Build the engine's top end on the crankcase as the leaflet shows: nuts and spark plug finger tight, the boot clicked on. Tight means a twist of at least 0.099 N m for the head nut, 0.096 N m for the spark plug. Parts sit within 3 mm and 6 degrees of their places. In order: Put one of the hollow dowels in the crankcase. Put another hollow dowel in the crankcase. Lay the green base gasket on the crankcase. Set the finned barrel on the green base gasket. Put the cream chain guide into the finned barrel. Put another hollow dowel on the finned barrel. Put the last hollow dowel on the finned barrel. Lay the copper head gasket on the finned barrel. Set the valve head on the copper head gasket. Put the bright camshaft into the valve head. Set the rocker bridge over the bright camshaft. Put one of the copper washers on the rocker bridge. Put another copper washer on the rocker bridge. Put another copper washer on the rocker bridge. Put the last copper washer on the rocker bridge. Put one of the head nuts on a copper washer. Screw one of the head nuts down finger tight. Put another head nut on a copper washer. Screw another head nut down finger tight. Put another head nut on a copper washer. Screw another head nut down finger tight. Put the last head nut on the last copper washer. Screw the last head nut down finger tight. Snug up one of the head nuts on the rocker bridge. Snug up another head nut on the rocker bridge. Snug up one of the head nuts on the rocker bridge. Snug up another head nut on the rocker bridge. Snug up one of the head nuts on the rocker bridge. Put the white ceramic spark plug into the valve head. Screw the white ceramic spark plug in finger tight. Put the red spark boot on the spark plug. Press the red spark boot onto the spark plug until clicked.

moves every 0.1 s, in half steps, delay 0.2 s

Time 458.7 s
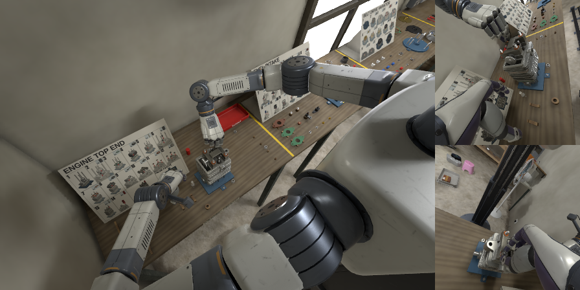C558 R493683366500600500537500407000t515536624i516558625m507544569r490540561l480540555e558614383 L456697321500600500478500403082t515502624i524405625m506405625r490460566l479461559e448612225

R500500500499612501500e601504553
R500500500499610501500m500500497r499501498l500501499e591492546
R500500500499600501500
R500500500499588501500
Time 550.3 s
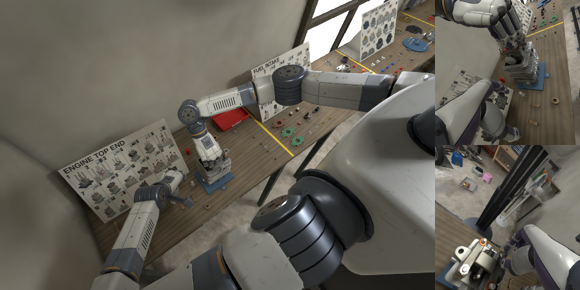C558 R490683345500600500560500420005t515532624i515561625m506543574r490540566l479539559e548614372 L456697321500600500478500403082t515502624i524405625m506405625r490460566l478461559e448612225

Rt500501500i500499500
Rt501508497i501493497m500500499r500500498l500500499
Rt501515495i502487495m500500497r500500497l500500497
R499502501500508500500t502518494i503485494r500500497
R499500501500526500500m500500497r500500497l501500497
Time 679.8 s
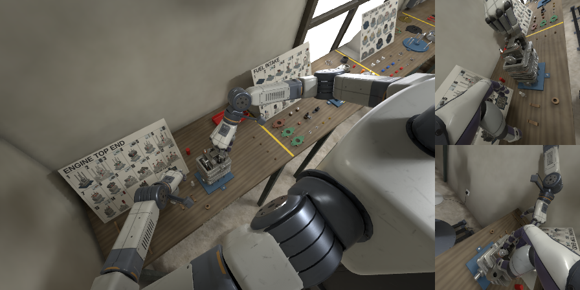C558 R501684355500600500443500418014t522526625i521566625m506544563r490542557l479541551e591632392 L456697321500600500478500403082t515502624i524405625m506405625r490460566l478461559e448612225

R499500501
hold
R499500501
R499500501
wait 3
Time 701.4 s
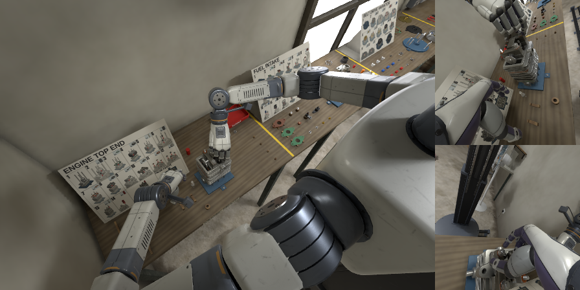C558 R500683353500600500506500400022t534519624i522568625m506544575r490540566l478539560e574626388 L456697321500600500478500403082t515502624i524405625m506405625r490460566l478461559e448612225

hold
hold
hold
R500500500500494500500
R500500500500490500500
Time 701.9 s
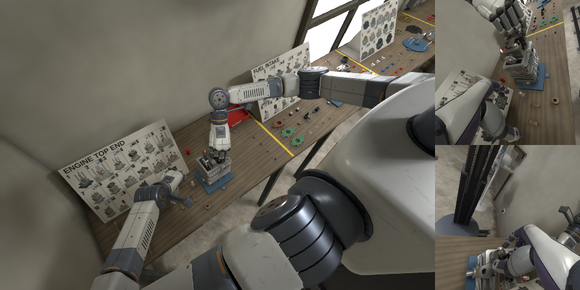C558 R500683354500600500506500400020t534520624i521568626m506544575r490540566l478539560e574626388 L456697321500600500478500403082t515502624i524405625m506405625r490460566l478461559e448612225

R497500500500484500500
R497502500500482500500
R496502498500482500500
R499502499501488499500
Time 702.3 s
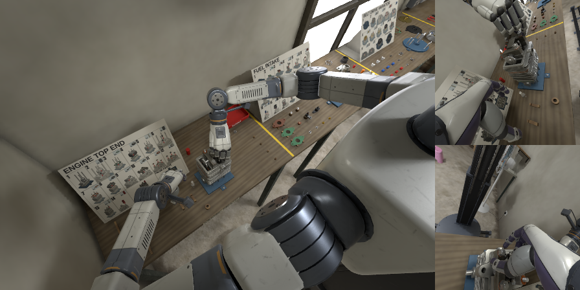C558 R500683354500600500513500401020t534521624i521568626m506544575r490540566l478539560e573626387 L456697321499600500478500403082t515502624i524405625m506405625r490460566l478461559e448612225

R499500499501492499500
hold
hold
hold
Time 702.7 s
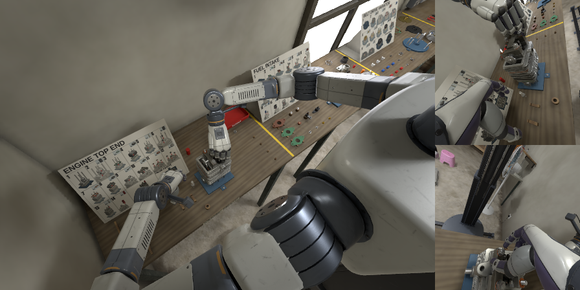C558 R499684353500600500521500402020t534521624i521568626m506544575r490540566l478539560e570625386 L456697321500600500478500403082t515502624i524405625m506405625r490460566l478461559e448612225

Rt492507501i500497500
hold
hold
hold
Rt497502499
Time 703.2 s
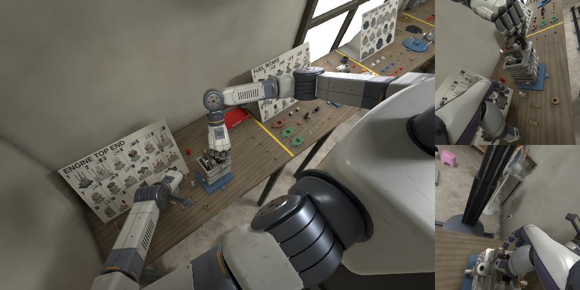C558 R499684353500600500521500402015t528525625i521566626m506544575r490540566l478539560e569625386 L456697321500600500478500403082t515502624i524405625m506405625r490460566l478461559e448612225

Rt497502499
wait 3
Rt498500500i501493499
Rt498509500i501491497
Rt497515497i500491497
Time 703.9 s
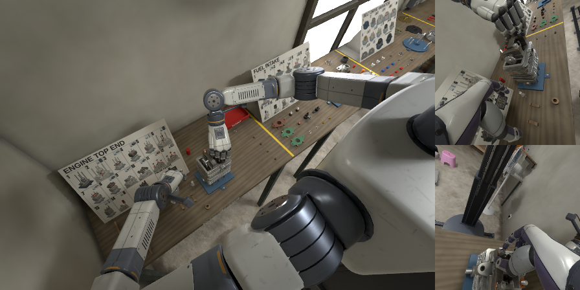C558 R500684353500600500521500402013t528527624i521565626m506544575r490540566l478539560e569625386 L456697321499600500478500403082t515502624i524405625m506405625r490460566l478461559e448612225

Rt496517497i499491497
Rt499516496i499492497
Rt500517495i499491497
Rt502519493
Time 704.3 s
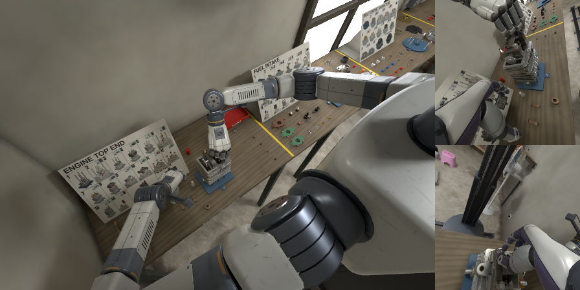C558 R499683353500600501521501402000t525535624i522557624m506544575r490540566l478539560e569625386 L456697321499600500478500403082t515502624i524405625m506405625r490460566l478461559e448612225

Ri499491496
Ri499490496
hold
Rt501516493
hold
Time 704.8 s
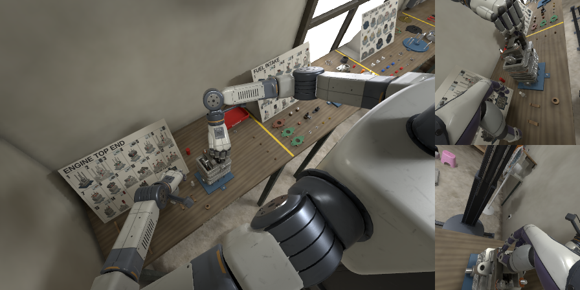C558 R499683354500600501521500402000t526538623i521559624m506544575r490540566l478539560e569625386 L456697321500600500478500403082t515502624i524405625m506405625r490460566l478461559e448612225

hold
R501500499500514500500
R501500499499528501500
R501500499499536501500
R500498500500536500500
R501498499500524500500
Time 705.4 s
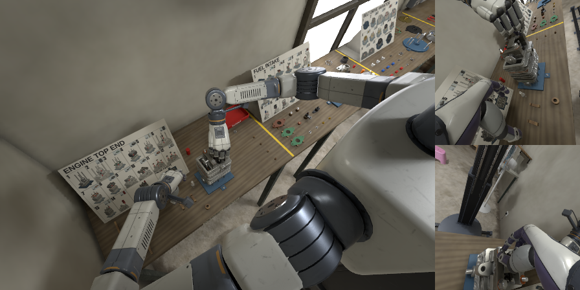C558 R499683354500600500511500401000t525538623i521559624m506544575r490540566l478539560e571626387 L456697321500600500478500403082t515502624i524405625m506405625r490460566l478461559e448612225

hold
hold
hold
hold
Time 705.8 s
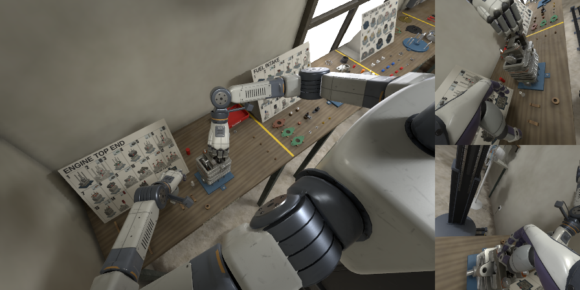C558 R499683354500600500497500400000t525538623i521557624m506544575r490540566l478539560e576627388 L456697321500600500478500403082t515502624i524405625m506405625r490460566l478461559e448612225

Rt500491500i499504500
Rt501492500
Rt501492499i498504500
Rt501494500i499504500
Rt498498501i501504500
Rt497499502i502504501
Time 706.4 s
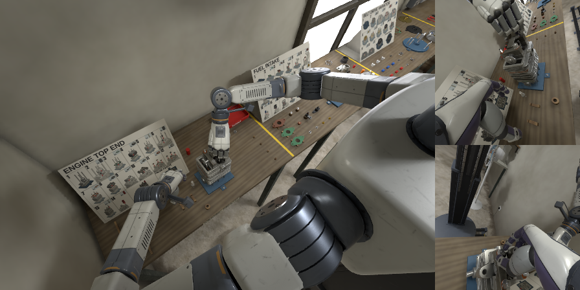C558 R499683354500600500497500400007t526531623i520561624m506544575r490540566l478539560e576627389 L456697321500600500478500403082t515502624i524405625m506405625r490460566l478461559e448612225

Rt497500501i502502501
Rt498500501i501499501
Ri500499501
hold
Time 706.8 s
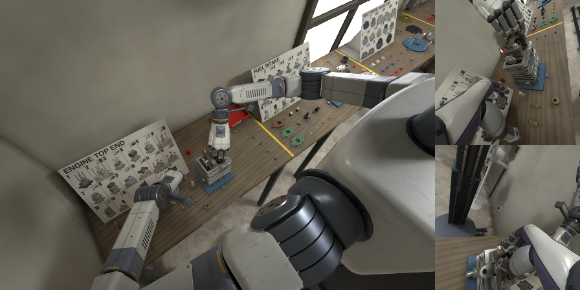C558 R499683354500600500497500400012t524528624i521565624m506544575r490540566l478539560e576627389 L456697321500600500478500403082t515502624i524405625m506405625r490460566l478461559e448612225

Rt499500500
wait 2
R500500500500498500500
R501500501500494500500
R503500500500490500500
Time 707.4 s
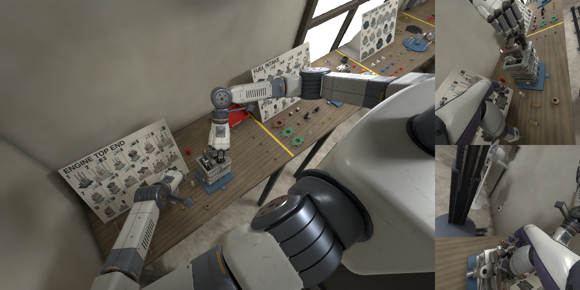C558 R499683354500600500497500400011t522528625i521565625m506544575r490540566l478539560e576627389 L456697321500600500478500403082t515502624i524405625m506405625r490460566l478461559e448612225

R501500499500488500500
R501500499500488500500
R501500499500490500500
hold
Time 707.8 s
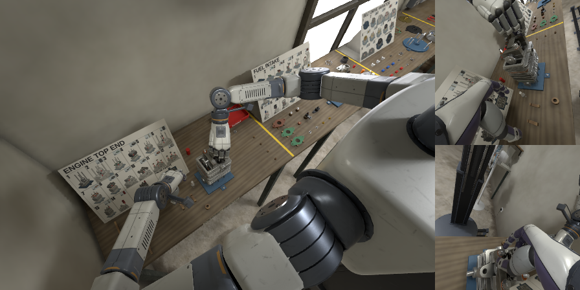C558 R500683354500600500503500400011t522528625i521565625m506544575r490540566l478539560e575627388 L456697321500600500478500403082t515502624i524405625m506405625r490460566l478461559e448612225

hold
hold
Rt499507500i500495500
Rt500519496i500489496
Rt501519495i500489496
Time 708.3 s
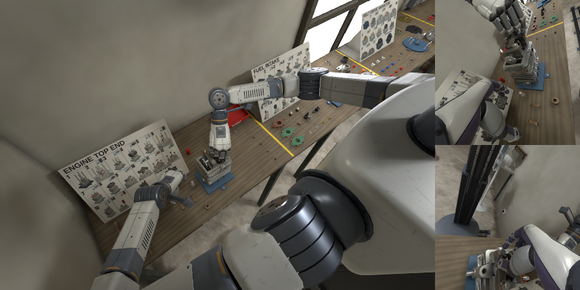C558 R500683354500600500507500400011t522528625i521565625m506544575r490540566l478539560e574627388 L456697321500600500478500403082t515502624i524405625m506405625r490460566l478461559e448612225

Rt502520494i500489496
Rt502523491i500489496
Rt502525489
Rt503523489
